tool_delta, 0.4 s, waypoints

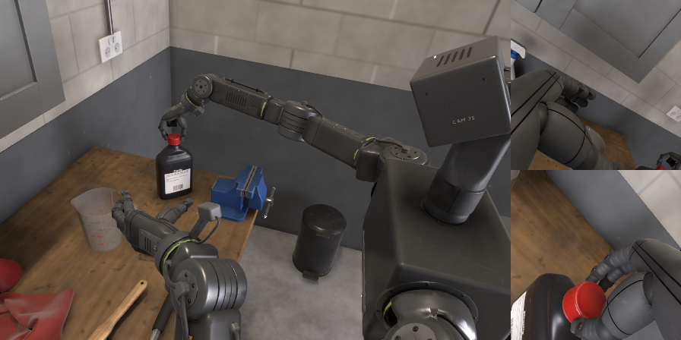R -191 599 1004, 0 100 0, -100 0 6, 32, tips 13 15 104, 20 60 105, 5 58 105, -8 34 53, -17 33 48. L -114 389 452, -2 19 98, 100 1 1, 81, tips 13 10 103, 18 -89 104, 3 -89 105, -11 -90 102, -24 -88 86. Camera 823, 6 57 82, 99 -11 0

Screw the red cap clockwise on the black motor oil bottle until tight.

R501499502500500532485t502529491i498482495m500484494r500500498l500500498 L500500500500500500500
